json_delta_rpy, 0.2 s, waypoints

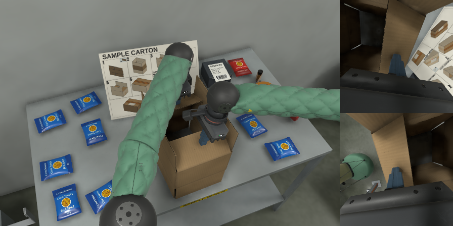R 826 74 278, 0 18 -98, 100 0 0, 0. L 1012 85 278, 0 0 -100, 100 0 0, 0. Base. Camera 396 385 1110, 55 -25 -80, -39 -92 2

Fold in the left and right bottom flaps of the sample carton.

{"right": {"position": {"x": 0.2, "y": 0.0, "z": -2.5}}, "left": {"position": {"x": -0.5, "y": -0.1, "z": -2.6}, "rotation": {"roll": 0.1, "pitch": 0.0, "yaw": 0.0}}, "base": {"forward": 0.1, "left": -0.1, "turn_left": 0.0}}
